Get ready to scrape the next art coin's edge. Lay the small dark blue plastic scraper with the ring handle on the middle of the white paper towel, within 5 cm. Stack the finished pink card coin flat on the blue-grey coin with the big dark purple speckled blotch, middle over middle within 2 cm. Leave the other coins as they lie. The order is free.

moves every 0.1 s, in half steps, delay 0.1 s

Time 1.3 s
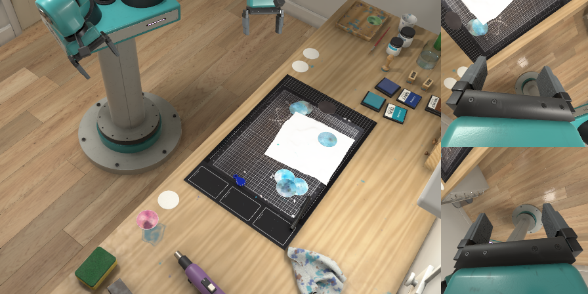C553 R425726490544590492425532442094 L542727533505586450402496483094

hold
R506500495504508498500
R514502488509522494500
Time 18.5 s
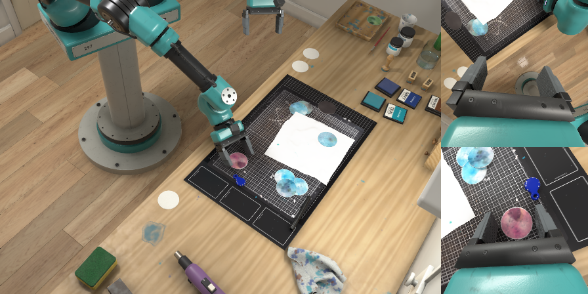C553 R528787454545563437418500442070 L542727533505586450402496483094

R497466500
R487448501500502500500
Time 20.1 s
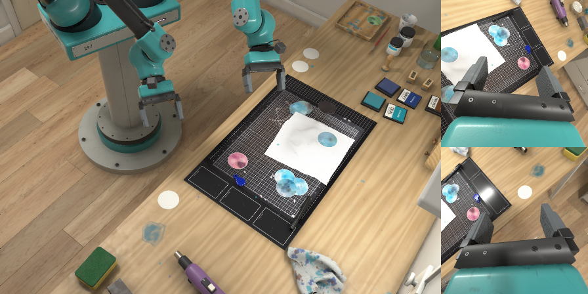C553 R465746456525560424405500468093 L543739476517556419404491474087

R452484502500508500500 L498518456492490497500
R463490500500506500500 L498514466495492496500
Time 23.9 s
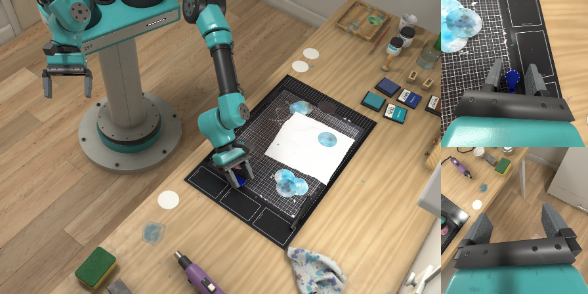C553 R408727459506557418400500493093 L529785431546561436418500442044

hold
L500500500500500500496
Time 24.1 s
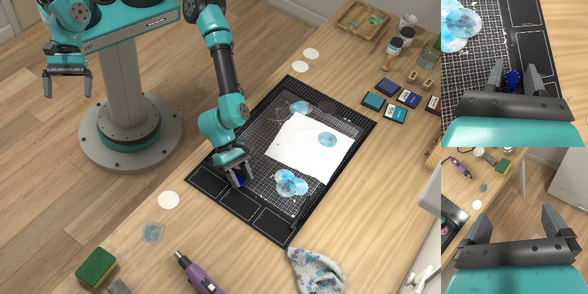C553 R408727459506557418400500493093 L529785431546561436418500442036

hold
L500500500500500500496
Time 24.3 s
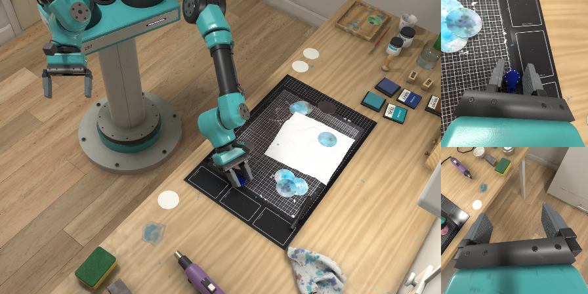C553 R408727459506557418400500493093 L529785431546561436418500442036

hold
L500500500500500500496
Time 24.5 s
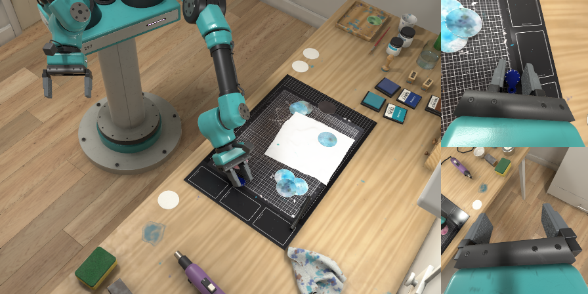C553 R408727459506557418400500493093 L529785431546561436418500442030

hold
L500500500500500500496
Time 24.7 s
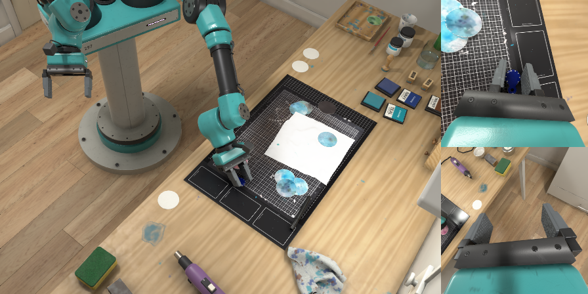C553 R408727459506557418400500493093 L529785431546561436418500442030

hold
L500500500500500500496
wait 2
L500486500
L503470502
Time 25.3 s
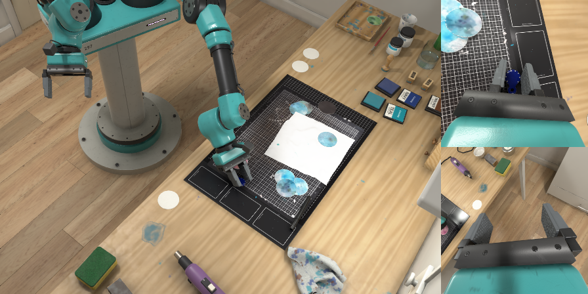C553 R408727459506557418400500493093 L530783431546561435418500442030

L518458513500498500500
L534458528500494500500
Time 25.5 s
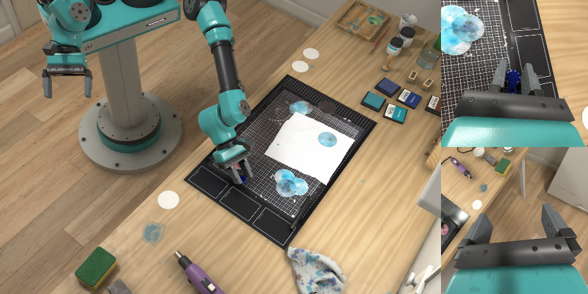C553 R408727459506557418400500493093 L532778433546561436419500441030

L555464543500490500500
L570476554502490501500
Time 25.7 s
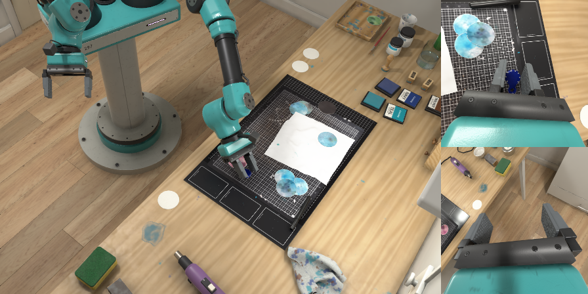C553 R408727459506557418400500493093 L537775437548561437421500439030

L576488558502488501500
L578492560500486500500
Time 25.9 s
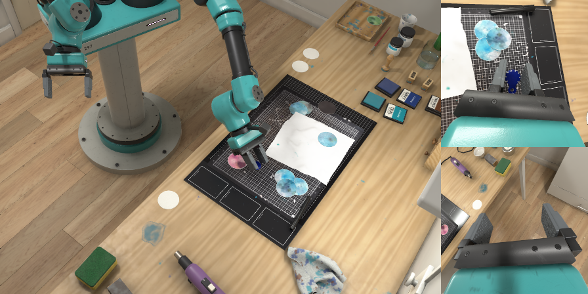C553 R408727459506557418400500493093 L547774445551562440424500435030

L577500561500486500500
L578502562502486501500
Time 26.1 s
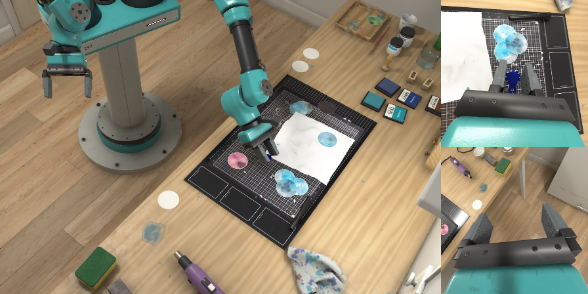C553 R408727459506557418400500493093 L554774450554561442427500432030

L578504560502486501500
L579504561500486500500
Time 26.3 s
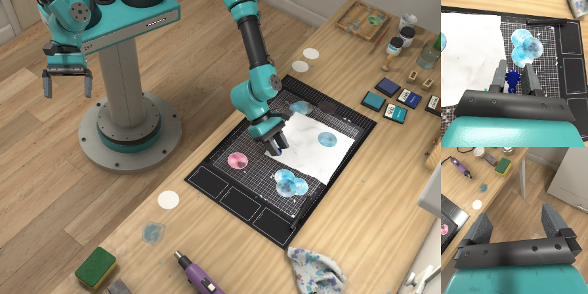C553 R408727459506557418400500493093 L565774458557562446432500427030

L573506559500488500500
L569508555500490500500
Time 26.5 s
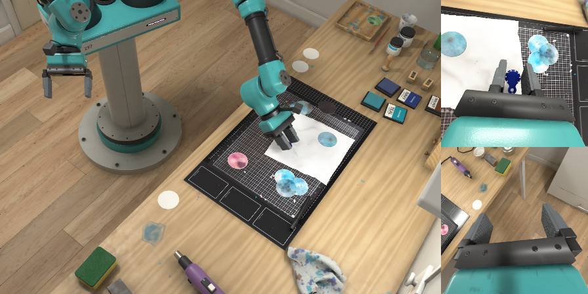C553 R408727459506557418400500493093 L573775464559562449435499424030

L562508548500492500500
L550504539501494498500
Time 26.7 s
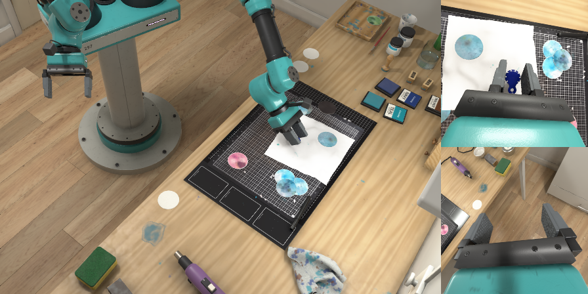C553 R408727459506557418400500493093 L578775468560562450436499423030

L536504529501494498500
L527504520500496500500
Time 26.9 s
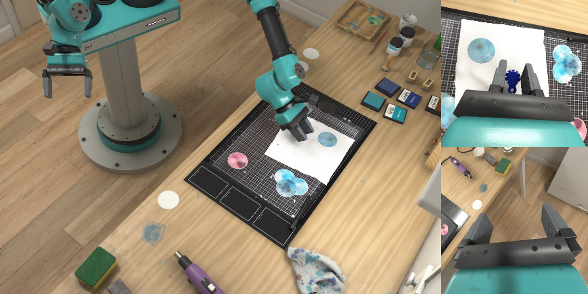C553 R408727459506557418400500493093 L583776472562562451438500421030

L515502511
L505500504
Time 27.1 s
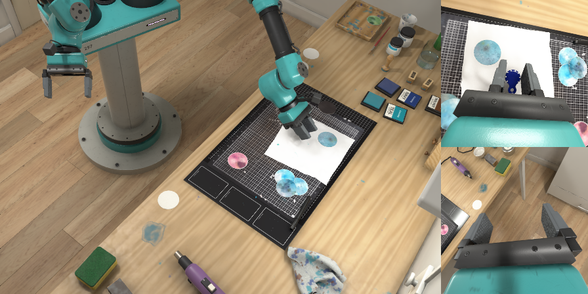C553 R408727459506557418400500493093 L584776473562562452438500421030

hold
hold
L513506489
